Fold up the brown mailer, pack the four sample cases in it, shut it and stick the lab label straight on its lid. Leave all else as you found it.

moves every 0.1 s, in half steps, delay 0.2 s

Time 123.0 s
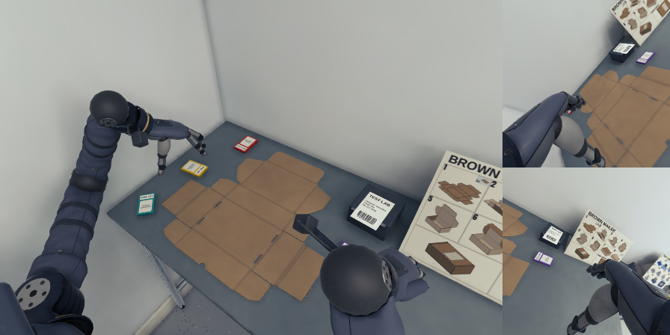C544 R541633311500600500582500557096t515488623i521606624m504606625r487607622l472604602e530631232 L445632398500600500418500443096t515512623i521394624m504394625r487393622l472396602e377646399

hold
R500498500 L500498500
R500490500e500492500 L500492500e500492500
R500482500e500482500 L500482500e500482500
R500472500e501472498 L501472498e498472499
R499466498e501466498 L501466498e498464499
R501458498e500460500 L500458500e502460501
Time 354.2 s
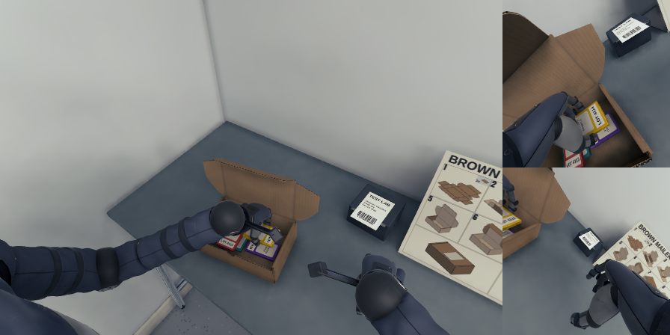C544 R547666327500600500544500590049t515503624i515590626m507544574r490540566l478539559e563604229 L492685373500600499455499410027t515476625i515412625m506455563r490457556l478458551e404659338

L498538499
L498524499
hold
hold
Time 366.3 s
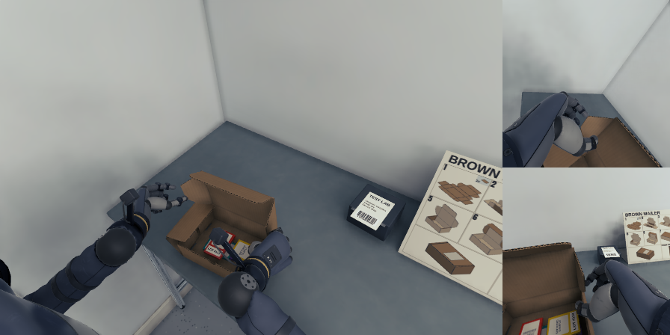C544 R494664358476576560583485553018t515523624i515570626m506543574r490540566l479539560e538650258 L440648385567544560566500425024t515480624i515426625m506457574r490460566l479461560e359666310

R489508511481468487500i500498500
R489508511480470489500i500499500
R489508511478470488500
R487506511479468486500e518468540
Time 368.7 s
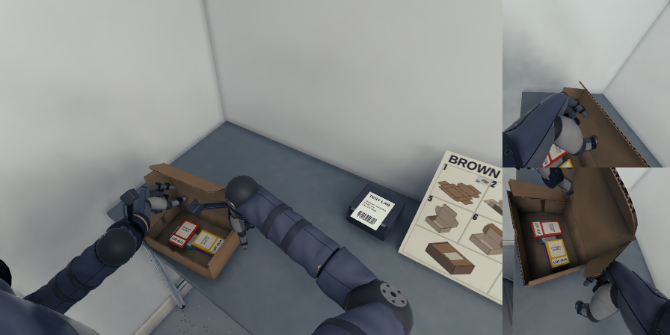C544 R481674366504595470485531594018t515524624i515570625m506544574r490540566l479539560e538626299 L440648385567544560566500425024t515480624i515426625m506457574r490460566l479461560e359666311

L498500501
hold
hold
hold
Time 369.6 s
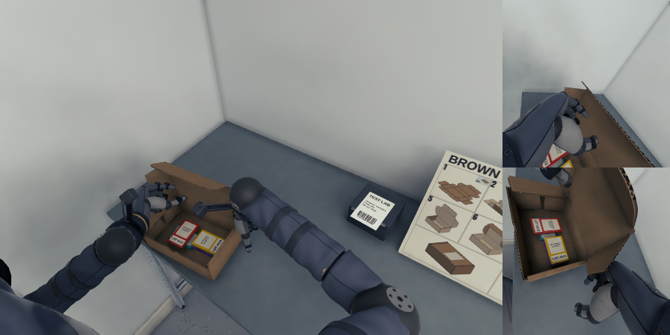C544 R485673363504595470485531594028t515517624i515577626m506544574r490540566l479539560e543624294 L439648386567544559566500425024t515480624i515426625m506457574r490460566l479461560e359666311

R494488445516482496500
R480488451522476495500
R473490462524472496500
R470494473524472494500
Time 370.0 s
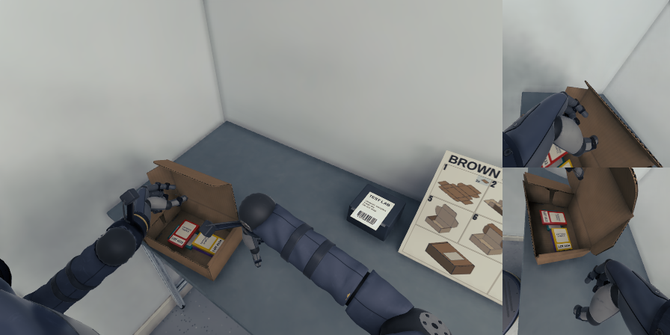C544 R487671352509597478477523594030t515516624i515578626m506544574r490540566l479539560e549625284 L440648385567544559566500425024t515480624i515426625m506457574r490460566l479461560e359666311

R467496483524474494500
R465496493524474496500
R461498500524472496500
R459502508524472494500
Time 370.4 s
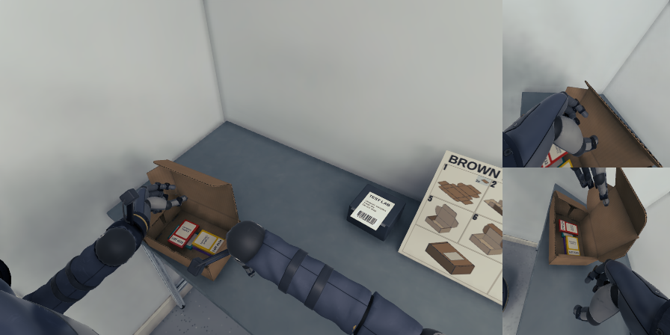C544 R481670347515599499459507591030t515516624i515578626m506544574r490540566l479539560e550626280 L440648385567544560566500425024t515480624i515426625m506457574r490460566l479461560e359666311

R460502512524472494500
R459502514524472496500
R459502514524472496500
R461502513524474496500e492508506
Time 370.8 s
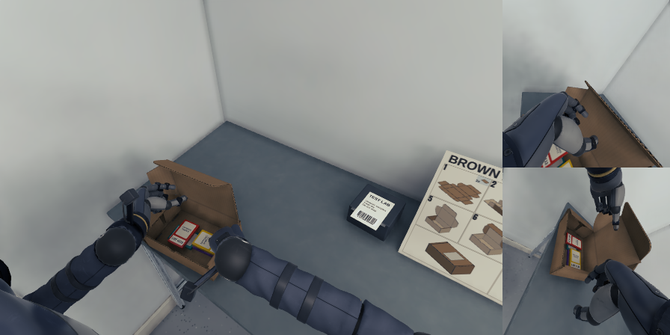C544 R473670350517596520441494581030t515516624i515578626m506544574r490540566l479539560e548629281 L439648385567544560566500425024t515480624i515426625m506457574r490460566l479461560e359666311

R463504513524474494500e492506506
R464512519524474494500e493510504
R469522523522474495500
R488536528515484498500
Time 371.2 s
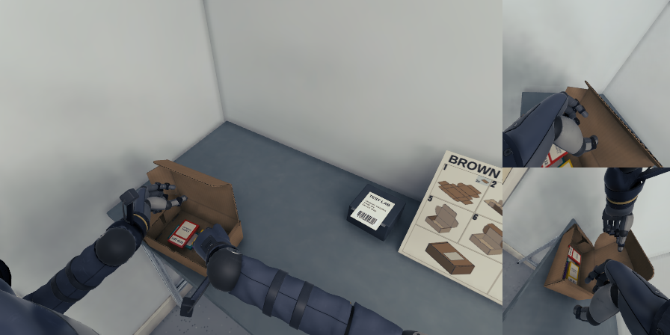C544 R464670354515591539426484565030t515516624i515578626m506544574r490540566l479539560e546631283 L440648385567544560566500425024t515480624i515426625m506457574r490460566l479461560e359666311

R505548528
R509552519502498501500
R506546508
R503544503
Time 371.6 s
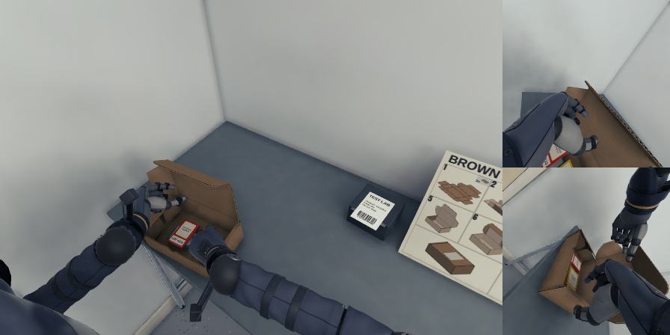C544 R462679360513586549420480556030t515516624i515578626m506544574r490540566l479539560e544635282 L439648385567544560566500425024t515480624i515426625m506457574r490460566l479461560e359666311

R501540502
R501524502
R502508501
hold
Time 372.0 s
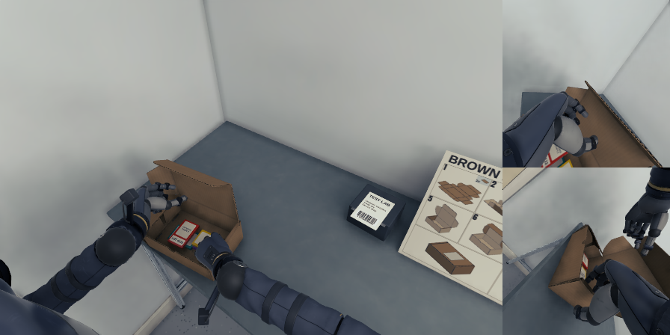C544 R463688361512586549420480556030t515516624i515578626m506544574r490540566l479539560e542638280 L439648385567544560566500425024t515480624i515426625m506457574r490460566l479461560e359666311

R500500500
Rt500505500i500496500
Rt500506500i500495500
Ri500495500
Rt500504500i500495500
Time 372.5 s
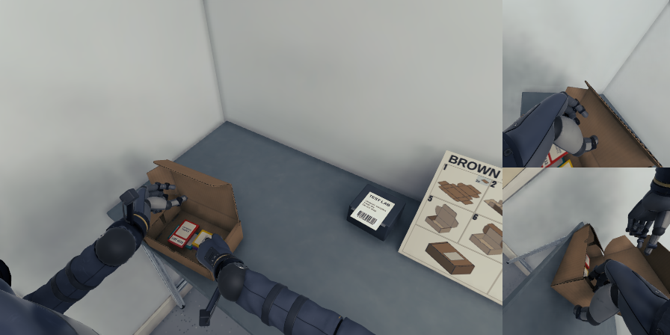C544 R463688361512586549420480556027t515518624i515576626m506544574r490540566l479539560e542638280 L440648385567544560566500425024t515480624i515426625m506457574r490460566l479461560e359666311

Rt500504500i500495500
Rt500504500i500494500
Rt500504500i500494500
Rt500504500i500494500
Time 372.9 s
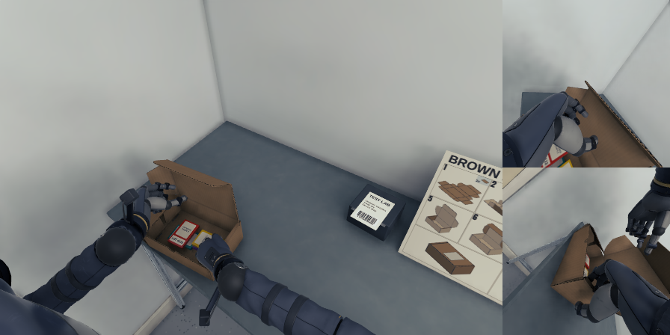C544 R463688361512586549420480556018t515523624i515570626m506544574r490540566l479539560e542638280 L440648385567544560566500425024t515480624i515426625m506457574r490460566l479461560e359666311

Rt500504500i500494500
Rt499505500i500494500
Rt499505500i500494500
Rt500505500i501494500
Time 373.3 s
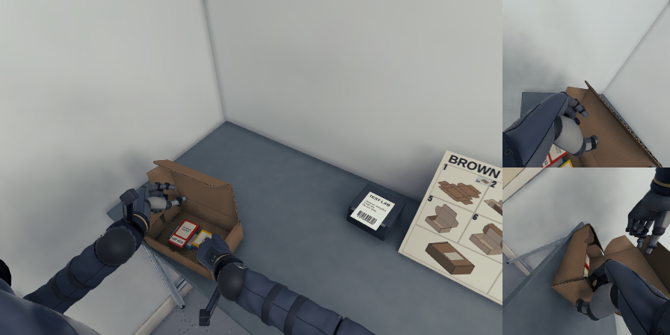C544 R463688361512586549420480556010t516528625i516563626m506544574r490540566l479539560e542638280 L440648385567544560566500425024t515480624i515426625m506457574r490460566l479461560e359666311

Rt500505500i500498500
Rt500505500i500499499
Rt500505500
Rt500505500
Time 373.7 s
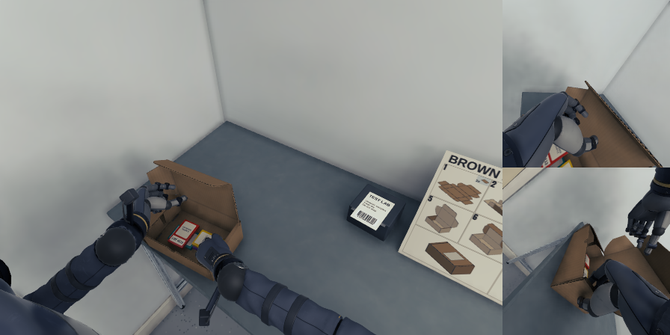C544 R463688361512586549420480556002t515534625i516559626m506544574r490540566l479539560e542638280 L439648385567544560566500425024t515480624i515426625m506457574r490460566l479461560e359666311

Rt500506498i501492498
Rt502520491i504477491m500500498r500500498l500501498
Rt504532483i507466482m500500497r500500497l501500497
Rt505536480i507464478m500500497r500500497l501500497
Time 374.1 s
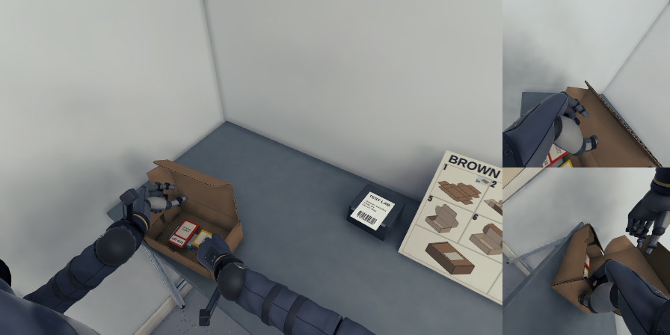C544 R463688361512586549420480556000t515538625i516559626m506544574r490540566l479539560e542638280 L440648385567544560566500425024t515480624i515426625m506457574r490460566l479461560e359666311

R502500499m500500497r500500497l501501497
R513498499i507464479m500500497r500500497l501500497
R528498497m500500497r500500497l500500498
R544498497500498500500m500500497r500500497l500500498
